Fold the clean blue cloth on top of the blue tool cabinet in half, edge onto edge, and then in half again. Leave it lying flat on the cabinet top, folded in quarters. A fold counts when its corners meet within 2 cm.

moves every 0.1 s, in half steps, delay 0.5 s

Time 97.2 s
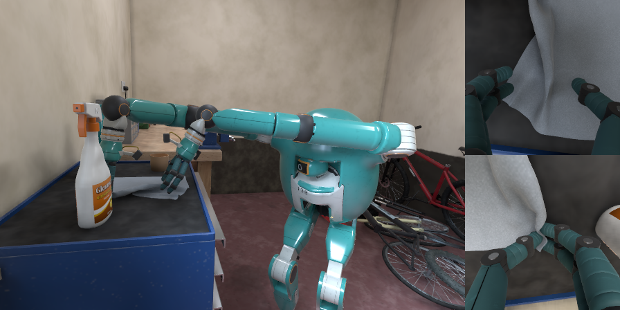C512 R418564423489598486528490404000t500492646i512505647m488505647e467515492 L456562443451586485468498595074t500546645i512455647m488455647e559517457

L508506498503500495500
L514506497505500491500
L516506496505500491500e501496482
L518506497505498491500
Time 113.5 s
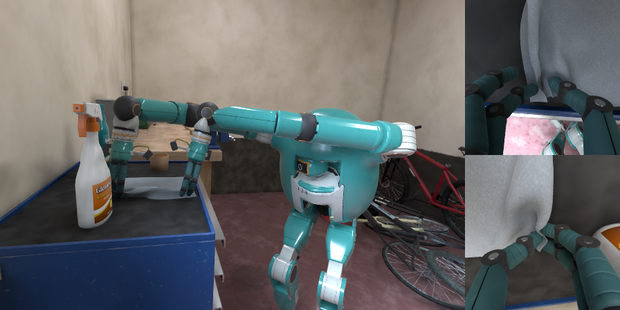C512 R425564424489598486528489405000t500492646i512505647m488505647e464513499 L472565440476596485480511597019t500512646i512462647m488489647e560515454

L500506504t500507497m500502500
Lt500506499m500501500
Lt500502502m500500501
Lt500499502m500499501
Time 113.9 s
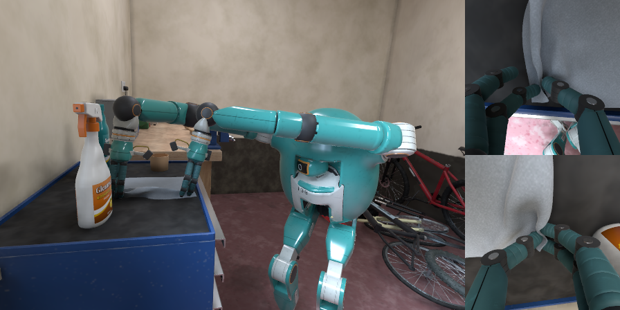C512 R425564424489598486528489404000t500492646i512505647m488505647e464513499 L472566440477596484480511597016t500510645i512462647m488491646e560515454

Lt500498502
Lt500497502m500498502
Lt500497502
L500508500498500499500m500499501
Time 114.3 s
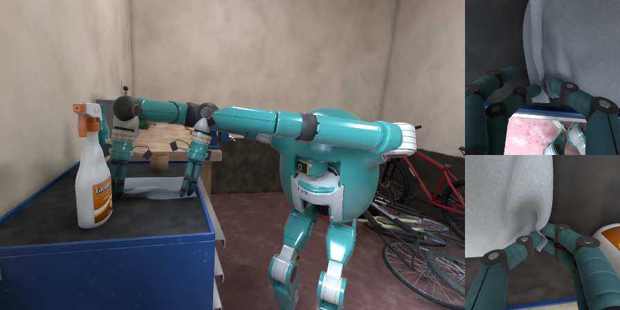C512 R425564424489598486528489404000t500492646i512505647m488505647e464513499 L472566440477596484480511597024t500518644i512462647m488491646e560515453

L501506498497500498500
L499506497494500499500t500500499m500501499
L499506497t500502499
Lt500504498
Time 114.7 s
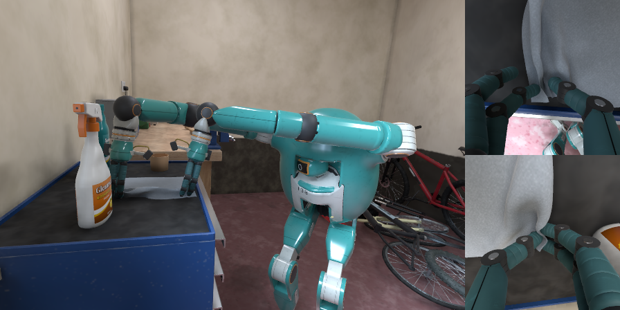C512 R425563424489598486528489405000t500492646i512505647m488505647e464513499 L472565440476596484480511597022t500515646i512462647m488490648e560515453

Lt500505498
Lt500505499
Lt500492500m500505498
Lt500491501m500508497
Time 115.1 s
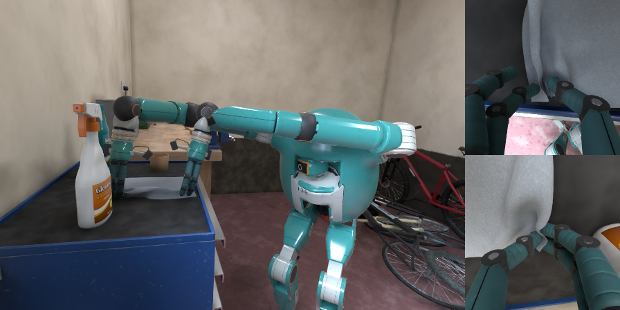C512 R425564424489598486528489404000t500492646i512505647m488505647e464513499 L472565440477596482480514597021t500514646i512462647m488490647e560515455

Lt500493502m500510496
Lt500492502m500502499
Lt500492501m500498501
Lt500490499
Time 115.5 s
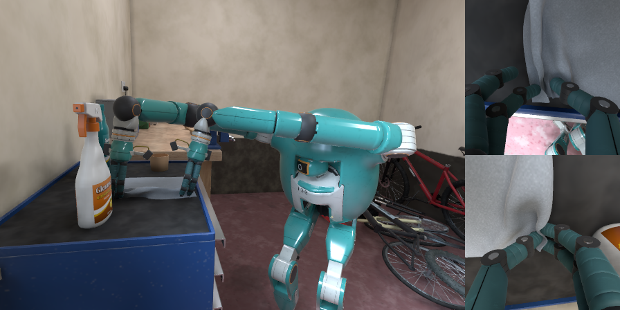C512 R425564424489598486528489405000t500492646i512505647m488505647e464513499 L472566440477595481480514597019t500514644i512462647m488493646e560515455

Lt500492497
Lt500495495m500501500
Lt500501496
Lt500502496m500503499
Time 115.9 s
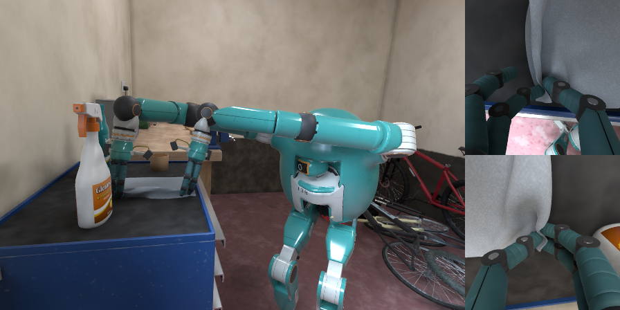C512 R425563424489598486528489405000t500492646i512505647m488505647e464513499 L472565440477595481480514597012t500507647i512462647m488494645e560515455

Lt500502499m500504498
Lt500502501m500505498
Lt500501502m500505498
hold
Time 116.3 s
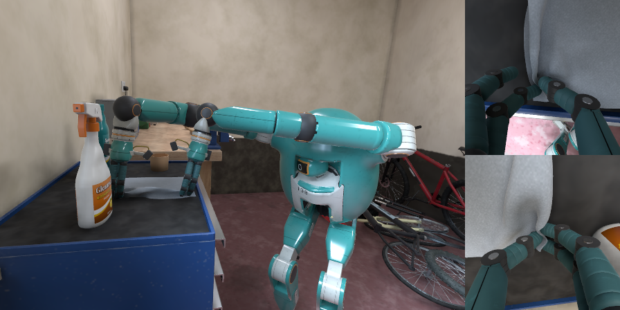C512 R425564424489598486528489405000t500492646i512505647m488505647e464513499 L472566440477596481480514597010t500504644i512462647m488492646e560515455

Lm500503499
Lm500502499
Li500503500m500501500
Li500510501
Lm500500501
Li500510500m500499500
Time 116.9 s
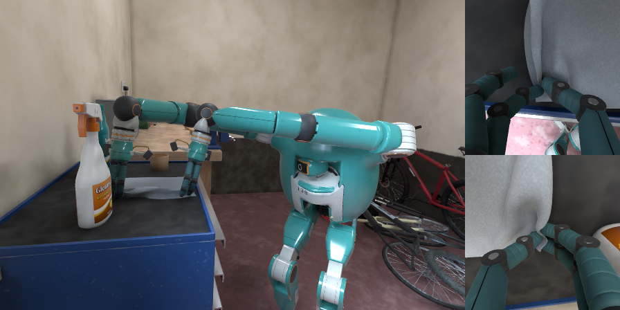C512 R425564424489598486528489404000t500492646i512505647m488505647e464513499 L472566440477596481480514597012t500508645i512463647m488495645e560515455

Li500511500
Li500511499m500498500
Li500511499m500498501
Li500511498
Li500511498
Li500511498
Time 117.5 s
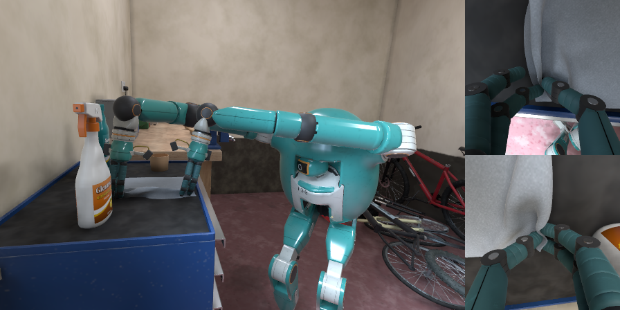C512 R425564424489598486528489404000t500492646i512505647m488505647e464513499 L472566440477596481480514597007t500508645i512473647m488494645e560515455

Lm500499501
hold
Lm500500501
hold
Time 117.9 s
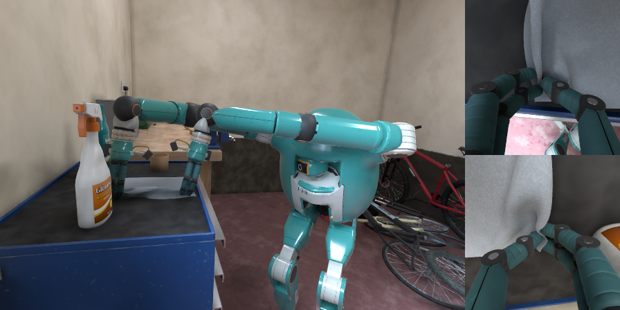C512 R425564424489598486528489405000t500492646i512505647m488505647e464513499 L472566440477596481480514597000t500507645i512487646m488494645e560515455

Lm500501500
hold
L500502500
Lm500500499e499500509
Lm500499499
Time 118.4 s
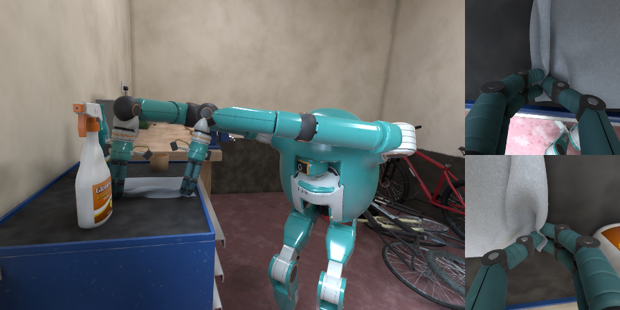C512 R425564424489598486528489405000t500492646i512505647m488505647e464513499 L472566440477596481480514597000t500508645i512494645m488494646e560515455

hold
Lt500499499
Lt500497499i500504498m500505498
L500500500t500491496
Lt500491495m500505497e498500511
Lt500492496
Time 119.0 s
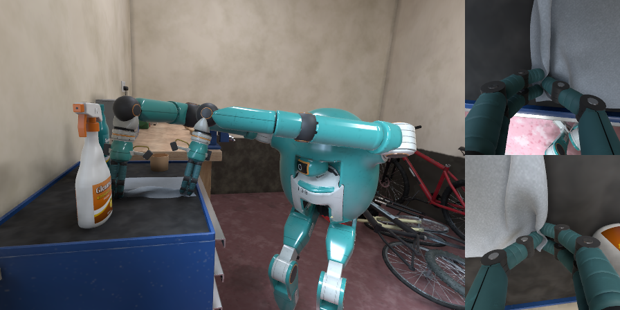C512 R425564424489598486528489405000t500492646i512505647m488505647e464513499 L472566440477596481480514597000t500508645i512494645m488493645e560515454

Lt500494497m500505498
Lt500495498m500506497
Lt500496498
hold
hold
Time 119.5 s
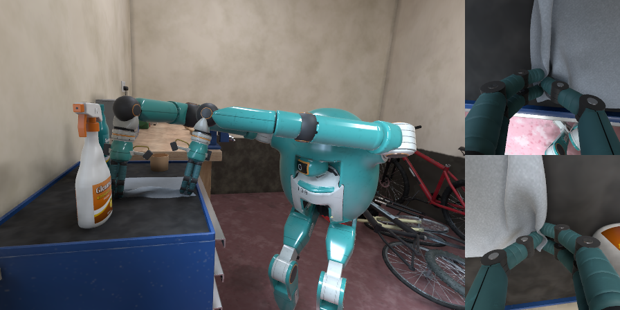C512 R425564424489598486528489404000t500492646i512505647m488505647e464513499 L472566440477596481480514597000t500506644i512494645m488494644e560515454

hold
R500494500504502500500 L498492499505500503500
R500486500509504501500 L498484499509498505500
R498478499511506502500 L501474498514498508500
R497474501512508503500 L502468501515500509500
R496468507510508503500 L501462503513500510500
R496464511508506502500 L500460507509500508500
R492466516 L500464507504500505500
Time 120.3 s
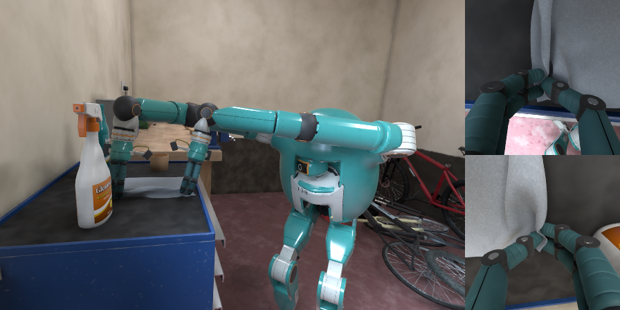C512 R425562424489599489526492404000t500492646i512505647m488505647e465512497 L471564440475596484480511597000t500507644i512494645m488495644e560514450

R497476512 L500474507
R498488508 L501488503
R499496502
hold
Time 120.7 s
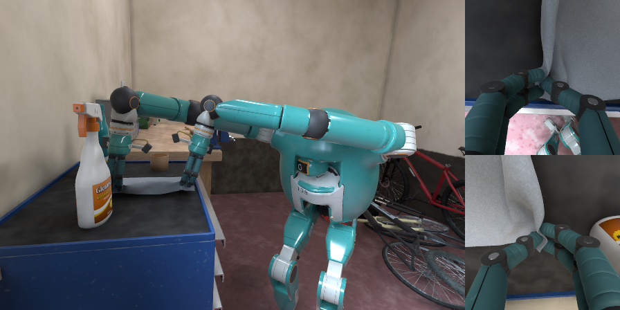C512 R424557425487599496522499402000t500492646i512505647m488505647e467509493 L471557441470595492479501598000t500507644i512494645m488495643e564510440

L498500499
hold
hold
hold
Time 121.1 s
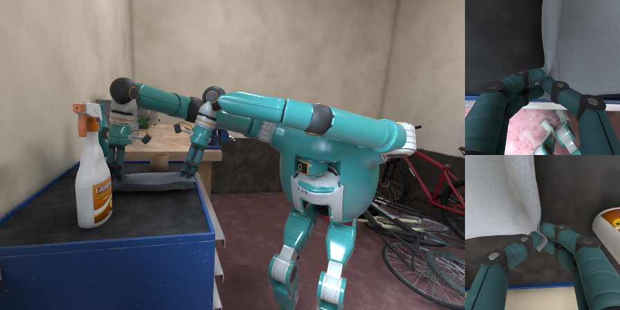C512 R424552427486599497521500402000t500492646i512505647m488505647e467508493 L472553442468595493479500598000t500507644i512494645m488495643e564508440

R492490509 L497492505500500504500
R485480521 L490484513499500506500
R477472535 L486480524498500508500
R472472546500498500500 L483482536498498508500
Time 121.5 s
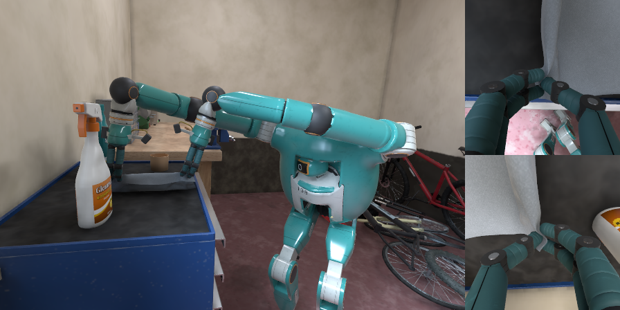C512 R424552427486599497521500402000t500492646i512505647m488505647e467508493 L471553442468595493479500598000t500507644i512494645m488495643e564508440

R474490559 L483494548499498506500
R482512566 L482510557500500504500
R484526565 L485522556
R488532556e487504565 L489526549500500504500
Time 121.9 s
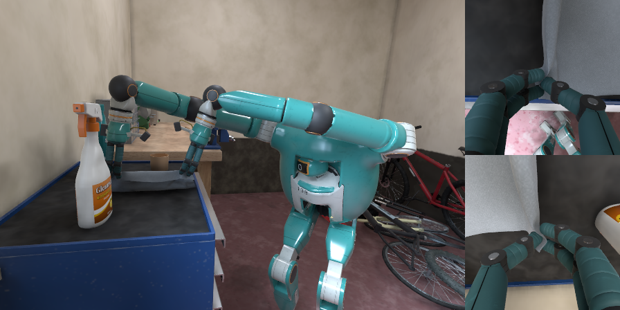C512 R421549430486599497521500402000t500492646i512505647m488505647e467506495 L470551444465594493479500598000t500507644i512494645m488495643e564506441

R493528540500500500500 L493522535
R496518526 L496516523
R497510512 L496508514
hold
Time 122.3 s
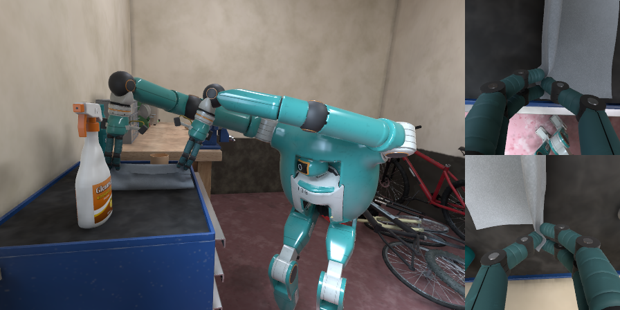C512 R416549443486599497522500402000t500492646i512505647m488505647e463507509 L466551454462592492478500598000t500507644i512494645m488495643e562507449

hold
L501500498
hold
hold
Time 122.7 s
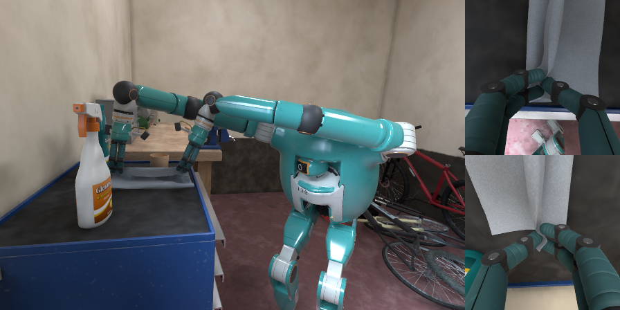C512 R415554451486599497522500402000t500492646i512505647m488505647e461507516 L465555461460591491478500598000t500507644i512494645m488495643e561509451

hold
hold
hold
hold
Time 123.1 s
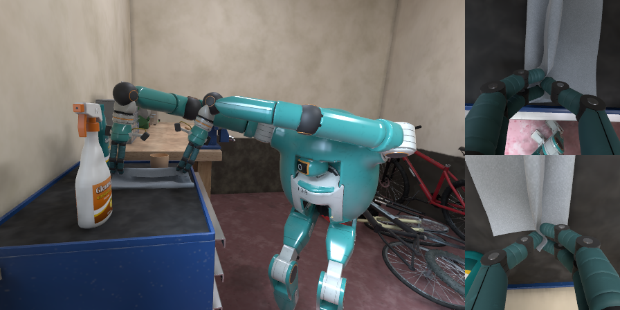C512 R415554451486599497522500402000t500492646i512505647m488505647e461507516 L465555461460591491478500598000t500507644i512494645m488495643e561509451

hold
hold
hold
hold
Li500504498
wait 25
R498508511 L498508503
R494514522 L495514509499502502500
R490518529500502500500 L495518513
R491520530 L495520513499502502500
R493522531500502500500 L496522511498502503500
R491520530 L494520510
R494518526500502500500 L495518509501500503500
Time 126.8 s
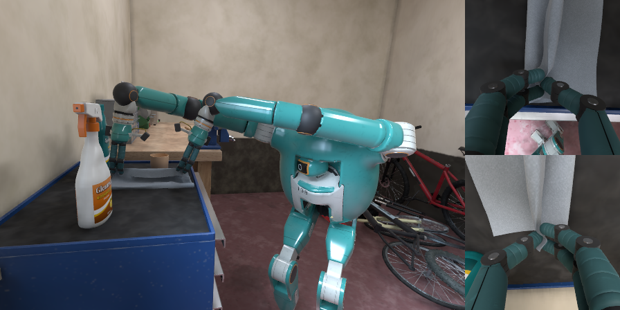C512 R415555453486599497522501402000t500492646i512505647m488505647e461508518 L464556462460591492478500598000t500507644i512495645m488495643e561510451

R495514520 L497514510501502503500
R496508511
L500502500
hold
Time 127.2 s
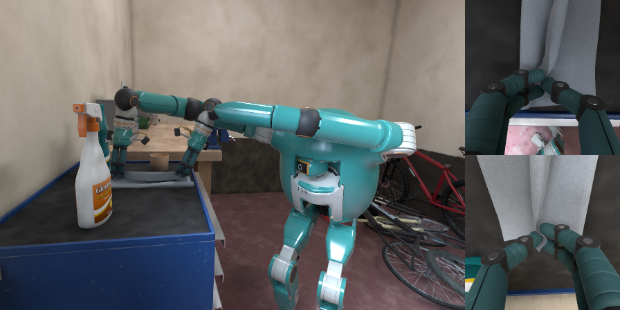C512 R413560459486599497520500402000t500492646i512505647m488505647e460509524 L463560464458590491480501598000t500507644i512495645m488495643e560512452

R500500500
hold
hold
Rt500505498i500496498m500496498 Lt500512501i500488502m500487503
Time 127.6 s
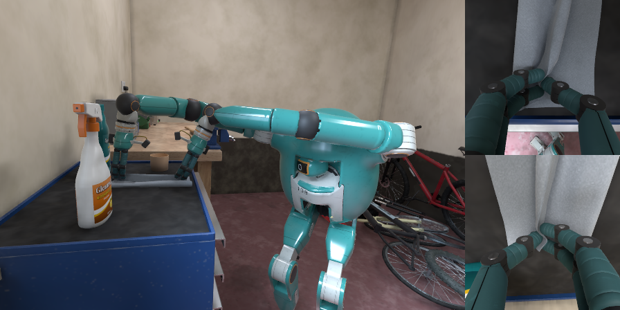C512 R411562463486599498520500402000t500492646i512505647m488505647e460509527 L463563466457590492481500598000t500507644i512495645m488495643e560513452

Rt500498499i500503499m500504499 Lt500521502i500478502m500477504
Rt500489500i500513500m500513500 Lt500521502m500477504
Rt500485500i500517500m500517500 Lt500509500i500491500m500490501
Rt500487500i500515500m500514500 Lt500500499i500499500m500499500
Lt500499500i500500499m500502499
Lt500496500i500502500m500504499
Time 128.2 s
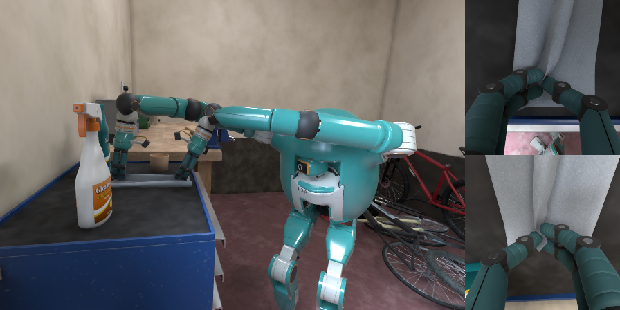C512 R411562463486599498520500402000t500492646i512505647m488505647e460509527 L463563466457590492481500598014t500517645i512485646m488485646e560513452

Ri500501500 Lt500493498i500505499m500506498
Rm500501500 Lt500492498i500506499m500507499
Lt500502501i500500501m500499501
hold
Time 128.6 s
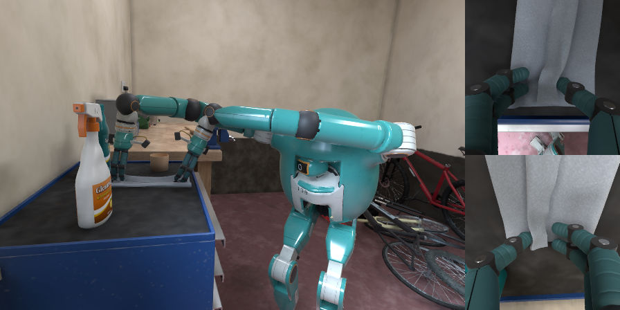C512 R411562463486599498520500402027t500477646i512522647m488521647e460509526 L463563466457590492481500598033t500525645i512476646m488476647e560513452

Li500497501
Lt500502500m500498500
hold
L499500506
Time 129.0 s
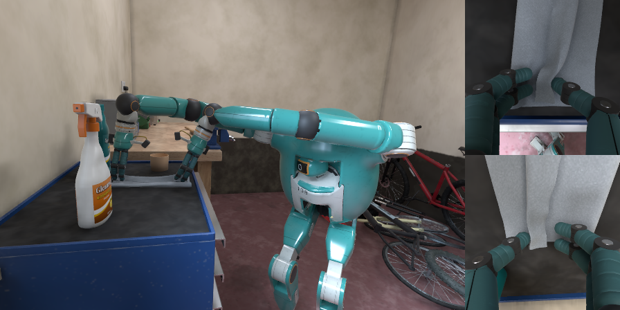C512 R411562462486599498520500402030t500476646i512523647m488523647e460509526 L463562466457590492481500598022t500519644i512480646m488481646e560513452

L496502519499500502500
R499500506 L494502529501500503500
R496502519 L493502535500500504500
R494502529 L493500535501500505500
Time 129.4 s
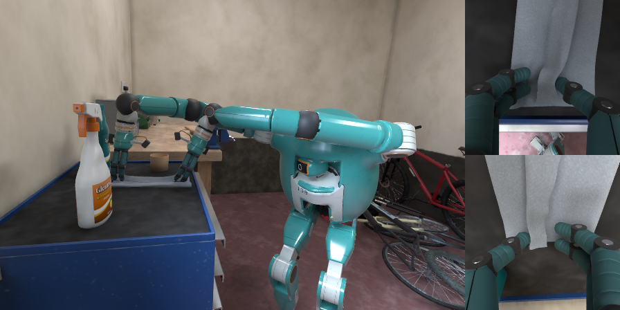C512 R411562462486599498520500402030t500476646i512523647m488523647e460509526 L463562466457590492481500598030t500524645i512477647m488477647e560513452

R494502534 L493500535501500505500
R493500535 L493500535501500505500
R493500535 L493500535500500507500
R494496534 L494500538500500507500
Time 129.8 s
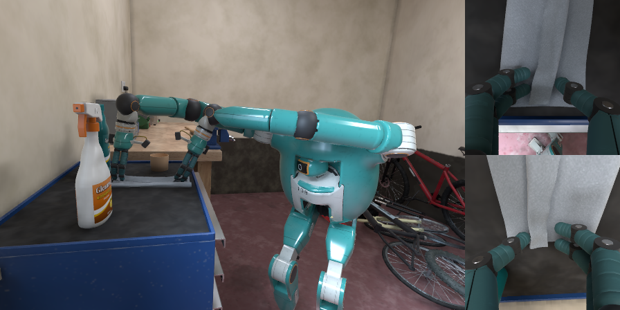C512 R411562464486599498520500402030t500476646i512523647m488523647e460509528 L461563471455589492481500598030t500524645i512477647m488477647e560514455

R496482526 L493498535501500505500
R498468515 L494492534501500505500
R500454504 L496480526501500505500
R499448497 L497466517500500504500
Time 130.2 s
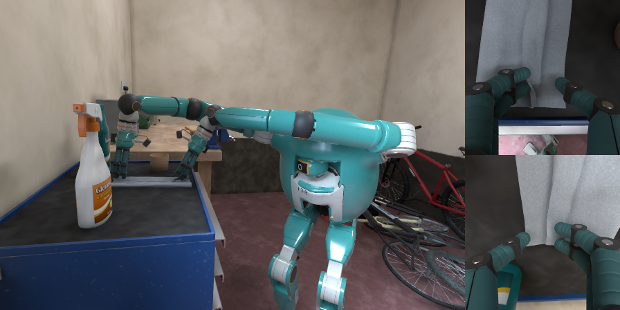C512 R410563472486599498520500402030t500476646i512523647m488523647e461508534 L460563479451587492481498598030t500524645i512477647m488477647e559514459

R500446496 L498454511500500504500
R501450498 L504450505
R501456498 L512448491502498501500
R499468497 L528452477501494498500
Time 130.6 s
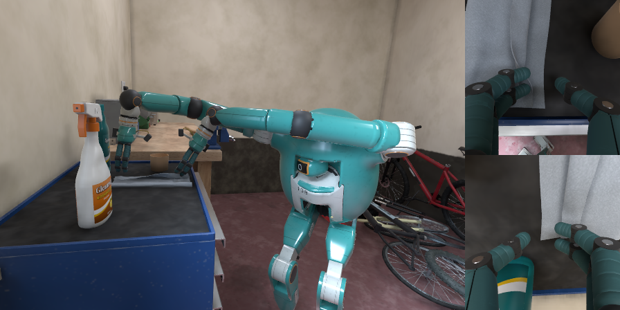C512 R409555475486599497520500402030t500476646i512523647m488523647e462507536 L459560486447585493481496598030t500524645i512477647m488477647e559513463

R499484497 L547460456501492494500
L564466440500490488500
L572466431501486487500
L576464431502486485500
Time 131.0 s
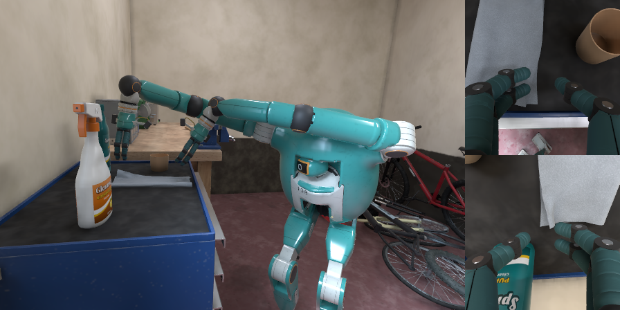C512 R409545475486599498520500402030t500476646i512523647m488523647e462505534 L460550486446584492480496598030t500524645i512477647m488477647e560507462

L576466431502486485500e538462429
L578470432501486487500e544464431
L582476433502484489500e548470428
L587482436503484490500e553476427
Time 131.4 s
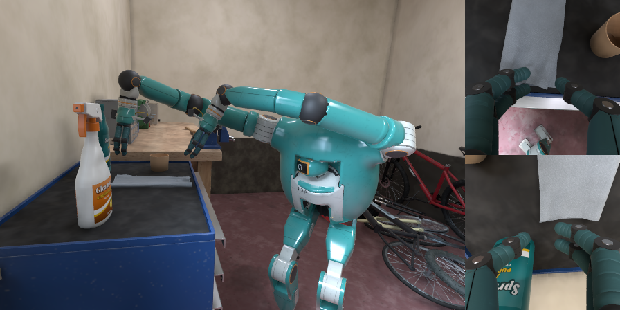C512 R409543475486599498520500402030t500476646i512523647m488523647e462505533 L472542475452587488472498596030t500524645i512477647m488477647e565498445

L591488438505482491500
L591490440505482491500
L591492440505482491500
L591494440504482493500
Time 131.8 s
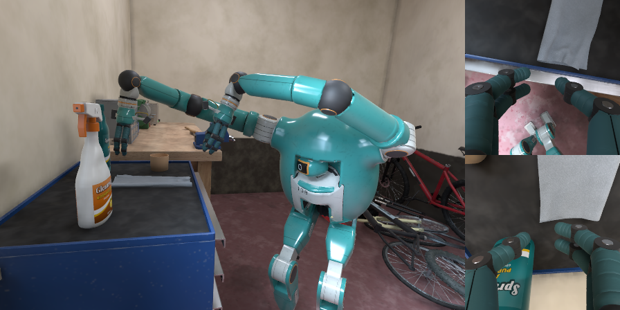C512 R409543475486599498520500402030t500476646i512523647m488523647e462505533 L489535460461591485462499593030t500524645i512477647m488477647e575491428

L591494440504480493500
L591494440504480493500
L591494440504482493500
L591492440505482491500
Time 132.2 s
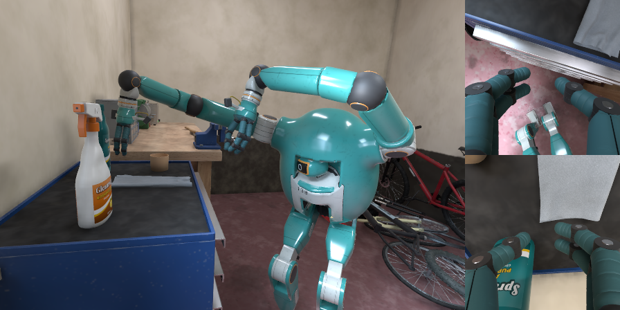C512 R409543475486599498520500402030t500476646i512523647m488523647e462505533 L509533447467593483451499587030t500524645i512477647m488477647e588487413

L591492440507482492500e584496464
L591492440506482494500
L591492440504482493500
L590492442504482493500
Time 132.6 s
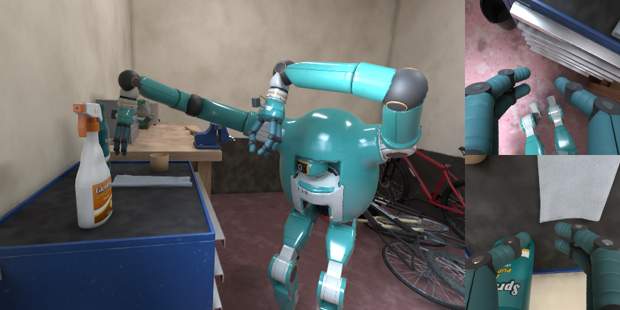C512 R409543475486599498520500402030t500476646i512523647m488523647e462505533 L531531433474595481438498578030t500524645i512477647m488477647e605487401

L590494442504480493500
L588494443504482493500
L581492446503484495500e585504497
L569494455503486495500
